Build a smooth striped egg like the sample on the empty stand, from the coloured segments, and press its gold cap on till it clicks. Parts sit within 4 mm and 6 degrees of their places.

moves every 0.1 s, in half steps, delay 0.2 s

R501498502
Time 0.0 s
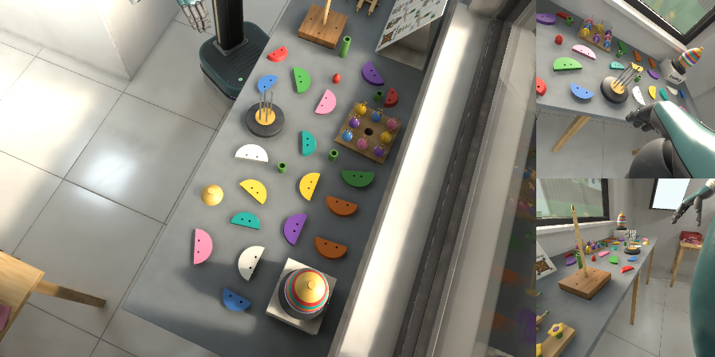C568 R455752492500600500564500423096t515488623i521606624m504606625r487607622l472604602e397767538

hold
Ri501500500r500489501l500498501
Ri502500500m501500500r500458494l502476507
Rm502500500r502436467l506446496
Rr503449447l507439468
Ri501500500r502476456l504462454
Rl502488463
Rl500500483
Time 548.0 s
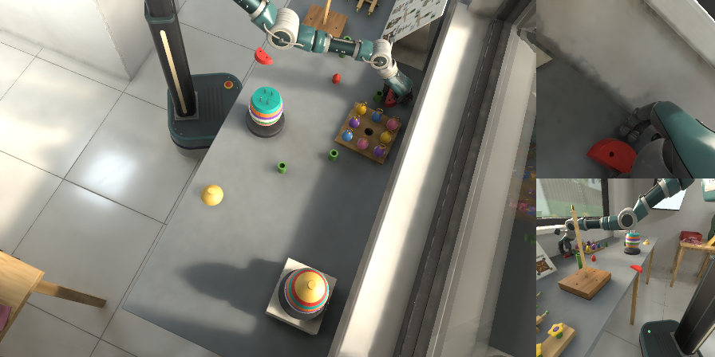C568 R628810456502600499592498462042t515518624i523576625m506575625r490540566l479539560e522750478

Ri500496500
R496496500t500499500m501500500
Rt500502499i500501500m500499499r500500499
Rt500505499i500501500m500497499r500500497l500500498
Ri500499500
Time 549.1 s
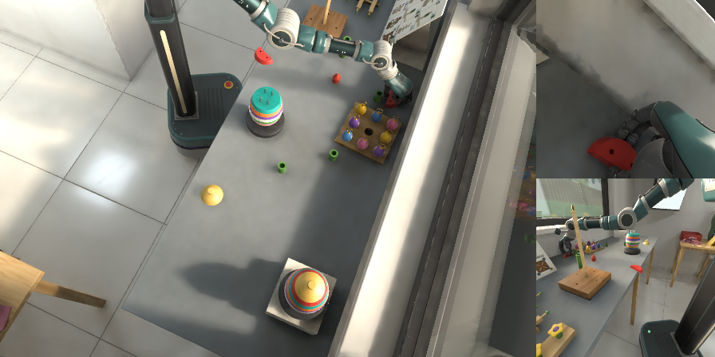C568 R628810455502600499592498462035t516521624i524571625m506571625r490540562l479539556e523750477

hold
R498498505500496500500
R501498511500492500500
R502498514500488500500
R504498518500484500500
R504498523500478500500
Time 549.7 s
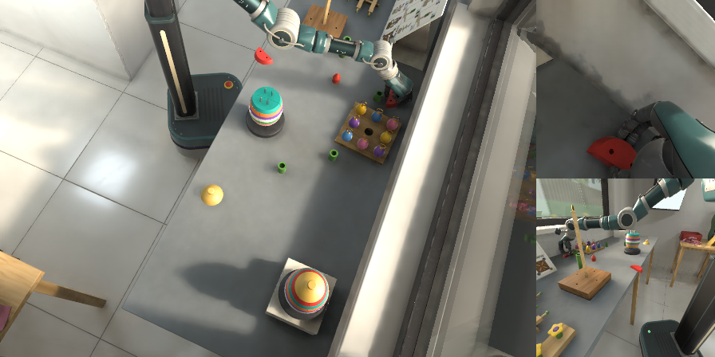C568 R628810456502600499593498464035t516522625i524571625m506571625r490541560l479540555e523750477

R505498526500474500500
R504498527500474500500
R501498526500474500500
R500498524500474500500
R497498521500474500500
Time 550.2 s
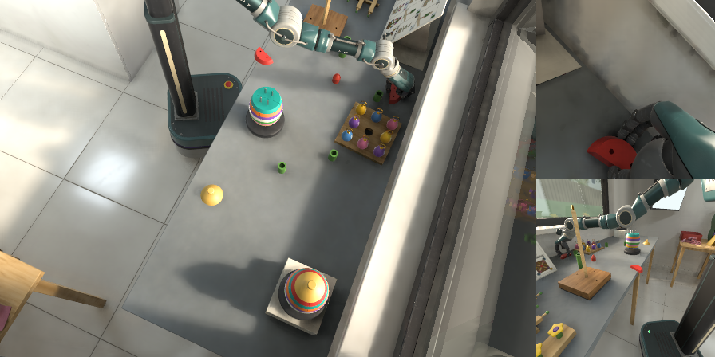C568 R631810462502600499599498487035t516522625i524571625m506571625r490541560l479540555e525747478

R492498521500474500500
R489498518501474502500
R486498517503474501500
R484498514502474499500
R482498513500474500500
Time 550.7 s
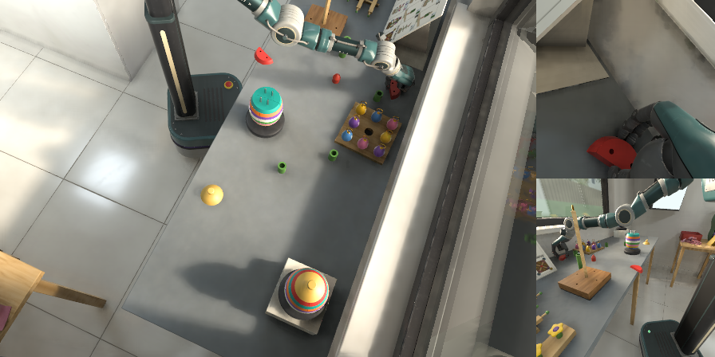C568 R630810468501600499599499511035t516522625i524571625m506571625r490541560l479540555e526746477

R478498514500474500500
R475498513500474500500
R474498510500474500500
R475500507500474500500
R473500508501474502500
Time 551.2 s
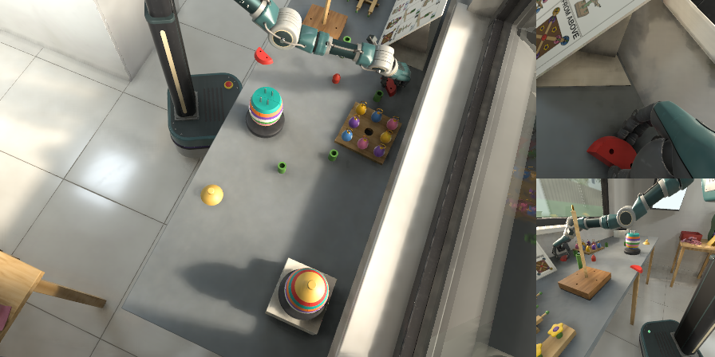C568 R626810471502600500594498533035t516522625i524571625m506571625r490541560l479540555e523748476

R470500507501474502500
R470500507500476500500
R469498505500476500500
R469498505501474502500
R469500505501474502500
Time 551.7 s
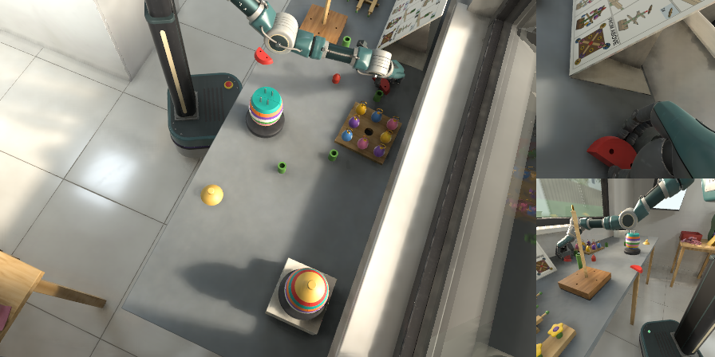C568 R620810472502600500583498555035t516522625i524571625m506572625r490541560l479540555e520751473

R469500503500474500500
R468500502498474501500
R469498499499474503500
R469500499501474502500
R468500497500474500500
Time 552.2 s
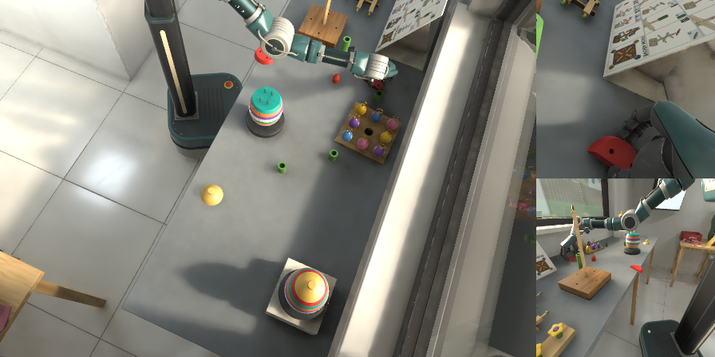C568 R612810473502600501567498574035t516522625i524571625m506571625r490541560l479540555e518753471

R469500494500478500500
R473498495500482500500
R480498496501486502500
R486500498499490503500
R489498501
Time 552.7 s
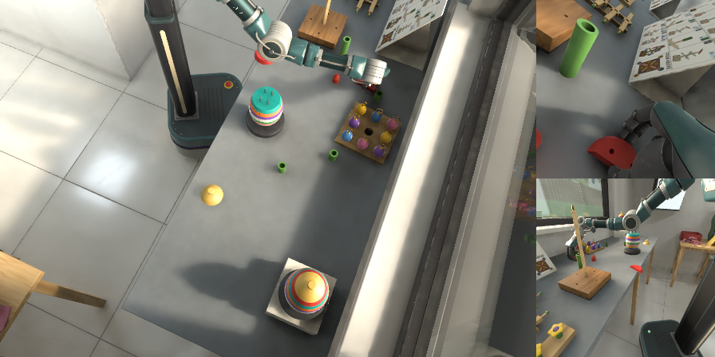C568 R604810471502600501550498587035t516522625i524571625m506572625r490541560l479540555e516753468

R494498501
R496500502500500500500
hold
R496498502
R493498499500496500500
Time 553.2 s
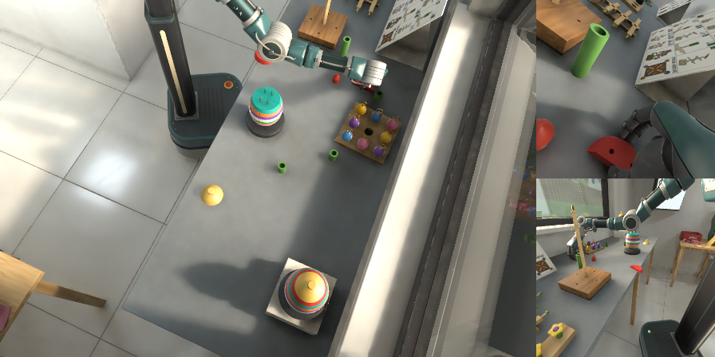C568 R603810471500600501546499589035t516522625i524571625m506572625r490541560l479540555e516753467

R487498495500492500500
R481498491500488500500
R476498487499484498500
R470498483498480501500
R466498483498478501500
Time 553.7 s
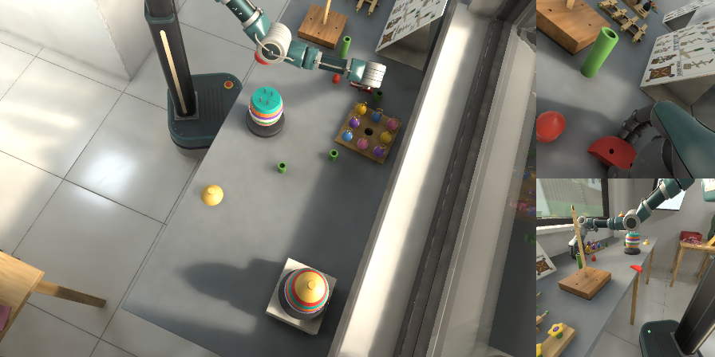C568 R600810469501600502539498592035t516522625i524571625m506572625r490541560l479540555e516753466

R465498481500476500500
R467498480500474500500
R469498479500474500500
R469498481500476500500
R469498481500476500500
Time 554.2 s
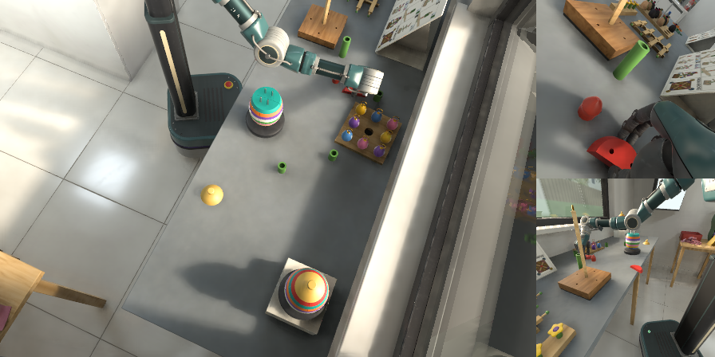C568 R592809464501600501518499598035t516522625i524571625m506572625r490541560l479540555e514752462

R469498481501476502500
R470498483499476503500
R469498485498474501500
R464500488500474500500t499505499i500497500m500496500
R458500490500476500500
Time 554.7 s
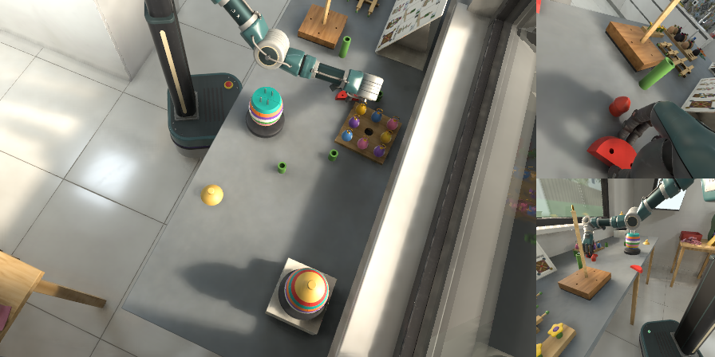C568 R584809458500600501495499600035t516522625i524571625m506571625r490541560l479540555e513750458

R453500497500478500500
R449500504500478500500
R446500507498482501500
R450500510498486501500
R457500511501488502500e465510476
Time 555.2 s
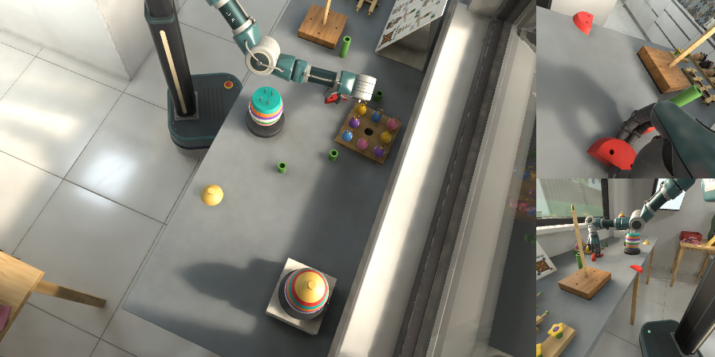C568 R573809457500600501473499596034t515521625i524570625m506571626r490541560l479540555e507754455

R463500510501492502500e470500472
R471500509500494500500t501506499i500499499e477498478
R480500509500496500500e484498485
R487500506
hold
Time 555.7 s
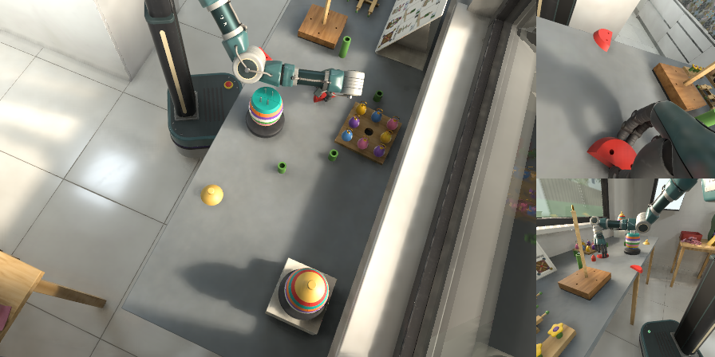C568 R563809459500600501464499593034t515521625i524570625m506571626r490541560l479540555e497757449

hold
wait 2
R499502503e505492502
Re506484504
Re505480506
Re506476508
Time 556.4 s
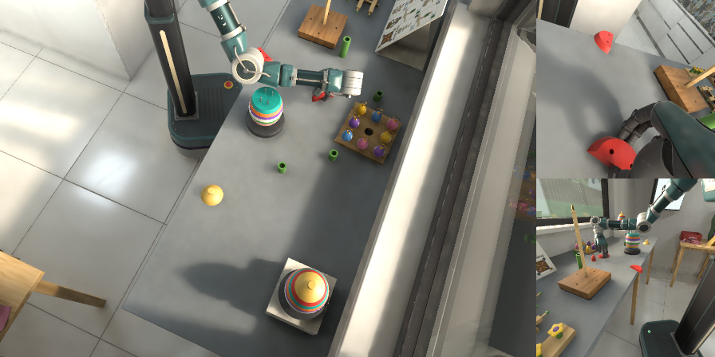C568 R562809459499600501464499593034t516522625i524570625m506571626r490541560l479540555e496757448

Re507470510
Re509466511
Re509464511
Re512462512
Re513460514
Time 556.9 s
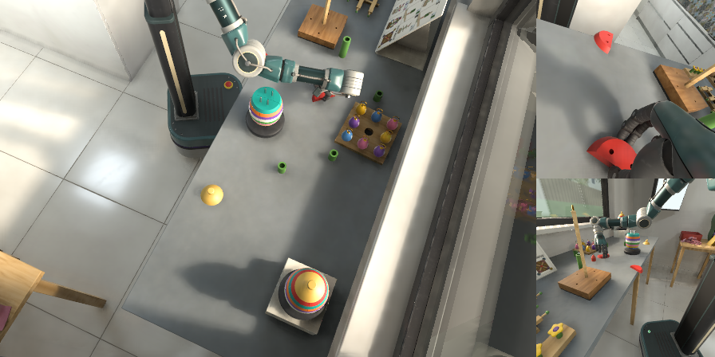C568 R562809459499600501464498593034t516521625i524570625m506571626r490541560l479540555e497750450

Re515460513
Re515462513
Re516464515
R496500502e515468513
Re513472509
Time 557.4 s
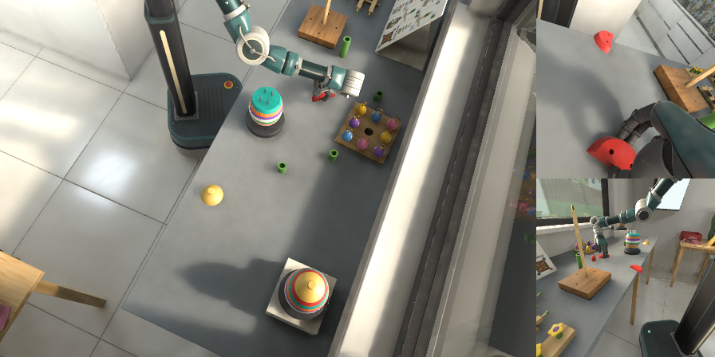C568 R562810459499600501464498593034t516521625i524570625m506571626r490541560l479540555e500739453

hold
R498498501e509488505
hold
hold
hold
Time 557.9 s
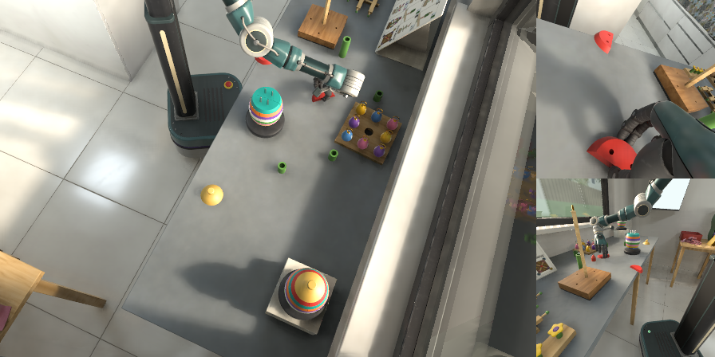C568 R562810459499600501464498593034t516521625i524570625m506571626r490541560l479540555e502734455

R489498505500498500500
R482496508
R472496511500496500500
R464498512500494500500m500495498
R458498515500494500500
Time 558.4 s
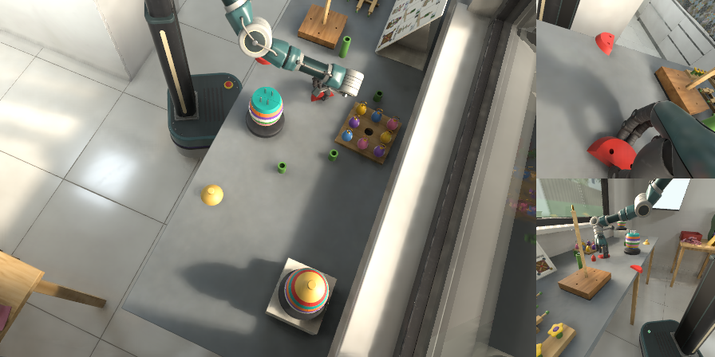C568 R560809460499600501463498593034t516522624i524570625m506571626r490541560l479540555e498735454

R450498516500492500500
R448498517500492500500
R448498517500492500500
R449498519500492500500
R449498519500492500500
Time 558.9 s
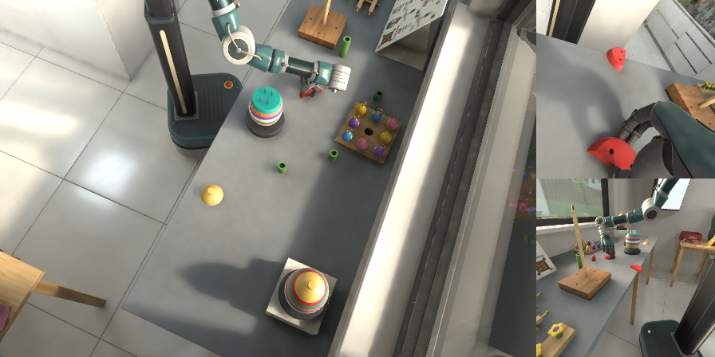C568 R550809463499600501457498590034t516522624i524570625m506570625r490541560l479540555e487739452

R449500519500492500500
R449500519500492500500
R448500517500492500500
R448500517500492500500
R448500517501492502500
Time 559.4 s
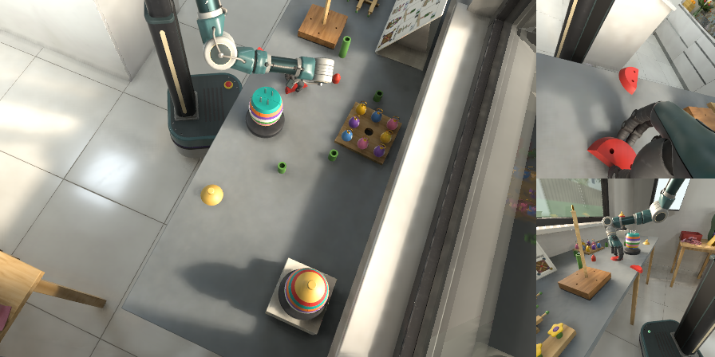C568 R535809468500600501450499586033t516522624i524570625m506570625r490541560l479540555e472741448

R448500517501492502500
R450500516500492500500
R448502517500492500500
R448502515500492500500
R447500513498490501500
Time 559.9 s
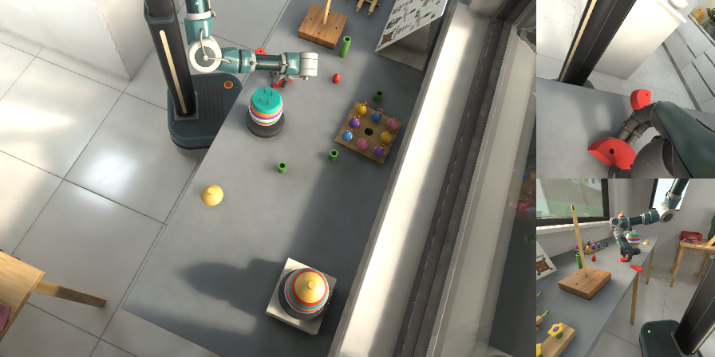C568 R523809472499600501444499583033t516522624i524570625m506570625r490541560l479540555e463741446

R446500512498490501500
R448500511500490500500
R454500510500492500500
R463500510500494500500
R473502508500494500500
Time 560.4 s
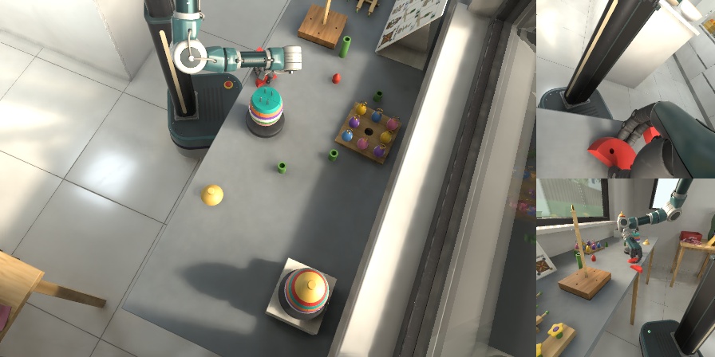C568 R507809476499600501436499577033t516522624i524570625m506570625r490541560l479540555e450739443

R480500505
R488500503e491502504
hold
hold
hold
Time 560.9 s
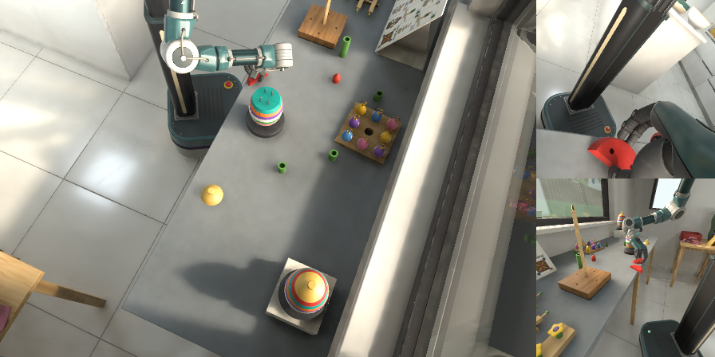C568 R502809477499600501434499575033t516522624i524570625m506570625r490541560l479540555e447738443

hold
R499502503t500504499i499500500m500498499
Rt500501500i499500500m500499500
Rt500499500i500501500m500501500
Rt500499500m500502500
Rt500498500i501502500m500502500
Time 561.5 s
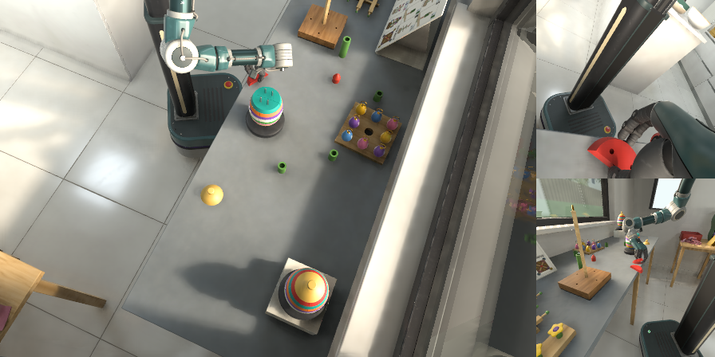C568 R502809477499600501434499575034t516521624i523570625m506570625r490541560l479540555e447738443

Rt500498500i500503500m500503500
R500500500t500497500m500503500
Rt500498500i500502500m500504500r500500502l500500502
Ri500502500r500499504l500499503
R500500504t499500500i500502501r500499505l500499504
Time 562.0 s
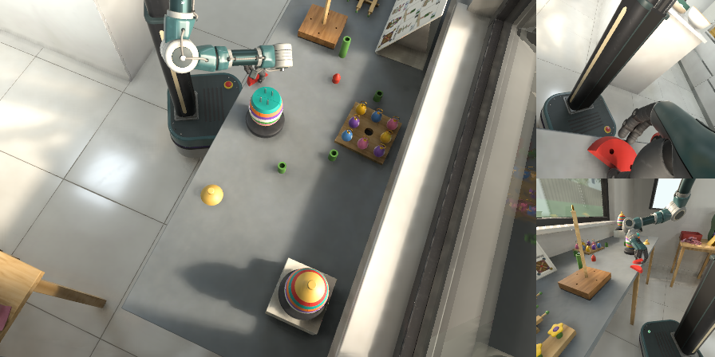C568 R502810477499600501434499575041t516518625i524573625m506574625r490541560l479540555e447738443

R499500507r500499503
R498500510r500500502l500500502
R495498509
R492498510r500500501
R490500511
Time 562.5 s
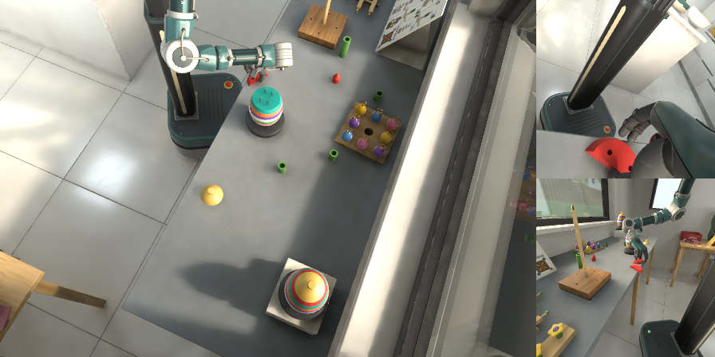C568 R502810478499600501434499575044t515517625i524576626m506576625r490540565l479539559e447739444

R491500513
R491500513
R491500513
R492500512
R495500509
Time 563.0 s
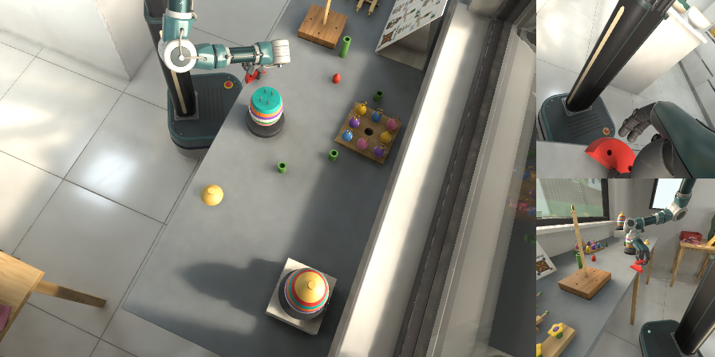C568 R499810481499600501434499575044t515517625i524576626m506576625r490540566l479539559e445739444

R495500504
hold
R499498503
hold
hold
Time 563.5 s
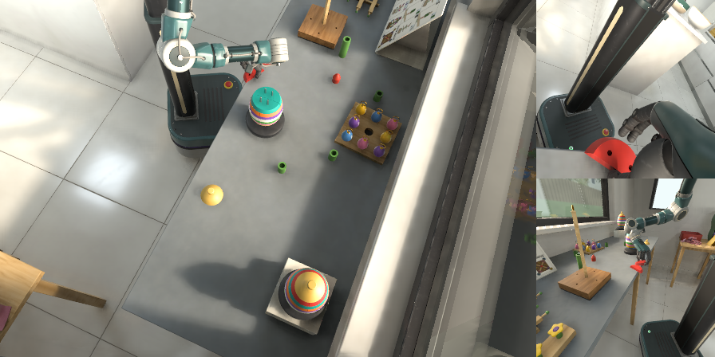C568 R499810482499600501434499575044t515517625i524576626m506576625r490540566l479539559e445739445

hold
hold
hold
R501502502
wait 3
R500486500
R502472499
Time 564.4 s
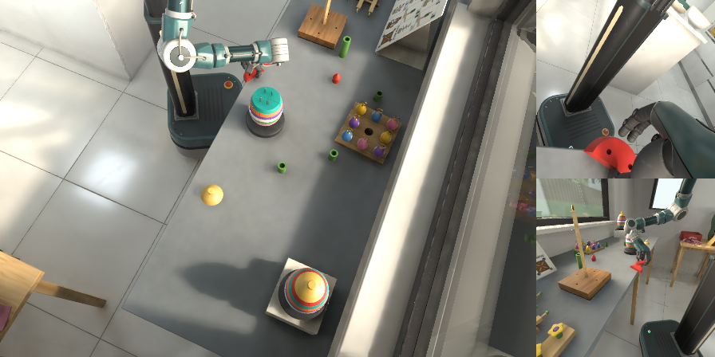C568 R499810482499600501434499575044t515517625i524576626m506576625r490540566l479539559e445739445

R498458501499498498500
R493452508496498495500
R480466523489496485500
R469484534486494478500e457490502
R477492526489496485500e469494505
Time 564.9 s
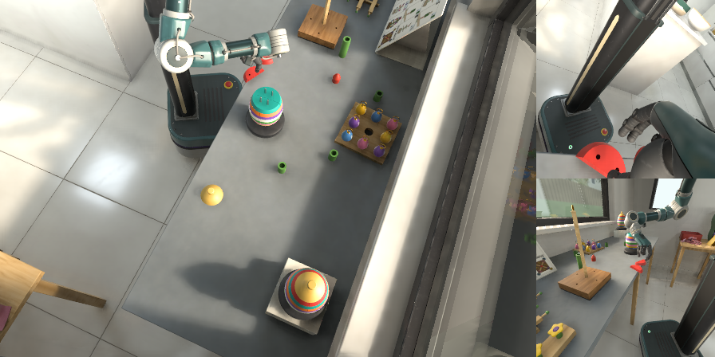C568 R498801483503600498433503574044t515517625i524576626m506576625r490540566l479539559e444736442

R492496510496498495500e490498502
hold
hold
hold
R499500503
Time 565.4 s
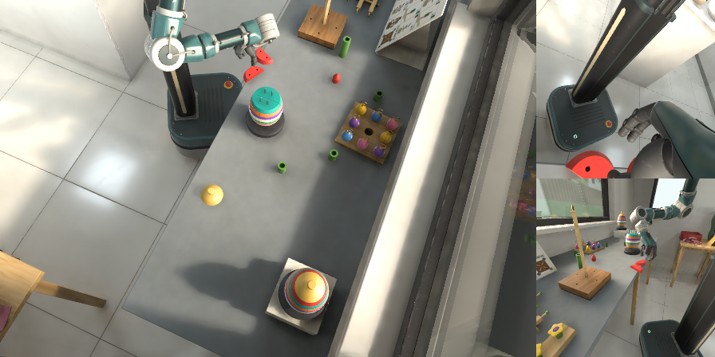C568 R495799486511599492432514572044t515517625i524576626m506576625r490540566l479539559e438735442

R490500511495498494500t500506500i500495500m500495500
R475500527488494483500
R465498540484492474500
R465496540480492472500t500503500i500497500
R471498537480492472500t500505499i500497499m500498500r500500498l500500498
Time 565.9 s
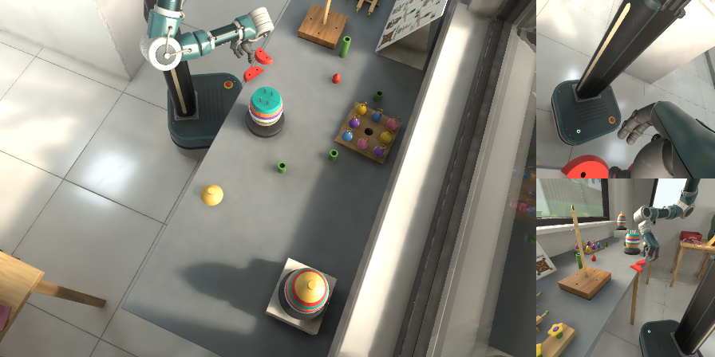C568 R492799490520597487431523569035t515522625i524571626m506572625r490540566l479539559e435735443

R478504534481492473500t500501500i500500499m500499500r500500501l500499500
R484508532481492473500t500499500i500501500r500500501l500500501e461500526
R491512528480492472500r500500501e463502530
R495514527480492472500e467502528
R499516522480492472500e473504528
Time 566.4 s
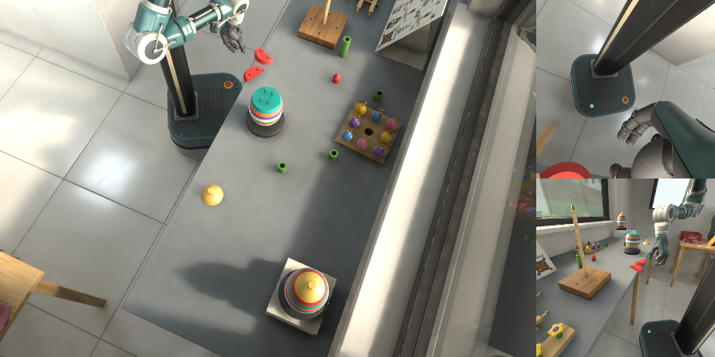C568 R487800498545585473436552557031t515524624i524570625m506570625r490540566l479539559e424734448

R500518520481492473500e473504528
R500520520481492473500
R501520522480492472500
R503518521480492472500
R502518519481490473500
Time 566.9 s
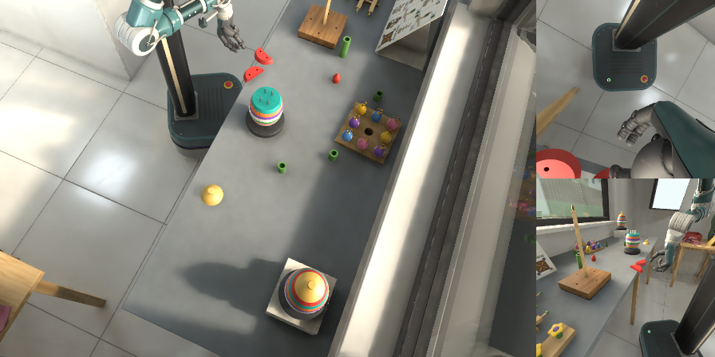C568 R487804504570561462452579539032t515523624i524570625m506570625r490540566l479539560e415736459

R504520518481490473500
R507520515480492472500
R508518514480492472500
R509518511481492473500
R510518508481492473500
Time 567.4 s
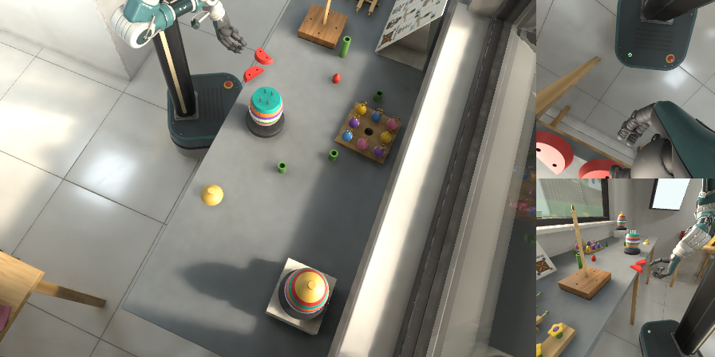C568 R489808508585533460472594519032t515523624i524570625m506570625r490540566l479539560e412738467

R510518507484492474500
R510514507486492478500
R509510505488494483500
R506508504491496489500
R503506503495498494500
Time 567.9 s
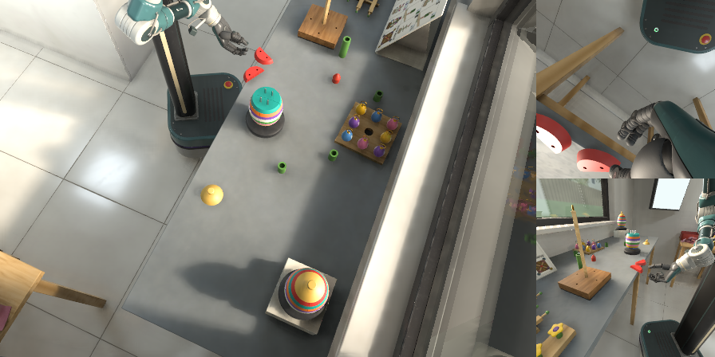C568 R492811510592510462492600505032t515523624i524570625m506570625r490540566l479539560e414740471

R501502502498498496500
R501500502
hold
hold
hold
hold
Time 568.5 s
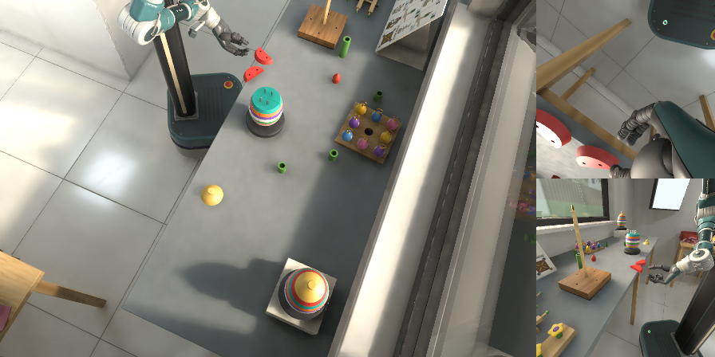C568 R492812510593504464496600502032t515523624i524570625m506570625r490540566l479539560e415742472

R502502499
hold
R503502501
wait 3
R505500502498502501500
R509500500
R511500499
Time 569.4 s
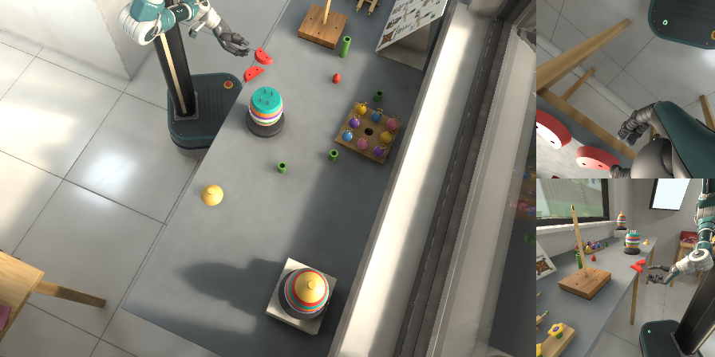C568 R493812510593504464496600502032t515523624i524570625m506570625r490540566l479539560e416742472

R513500499
R513500500500502500500
R513500500
R511502499
R510500498
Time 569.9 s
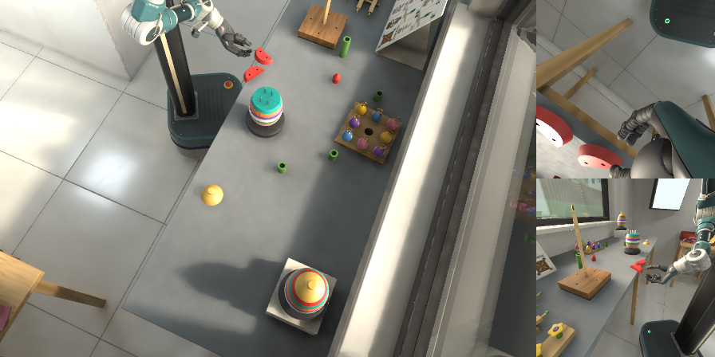C568 R495812509593504463496600501032t515523624i524570625m506570625r490540566l479539560e417743473

R510500498
R512500497
R512500497
R510500498
R510500498
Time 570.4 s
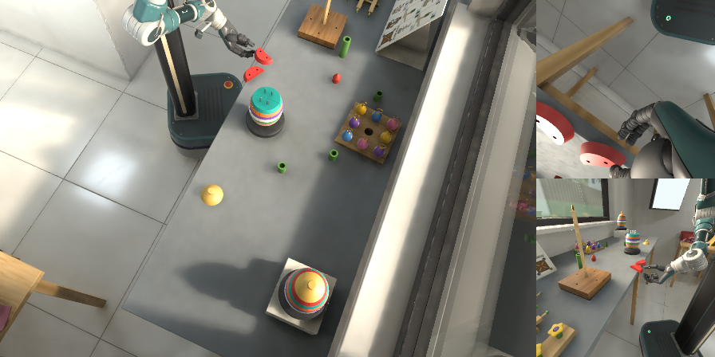C568 R498812508593504462496600501032t515523624i524570625m506570625r490540566l479539560e418743473

R510500498
R513500499
R513500499
R510500498
R510502498
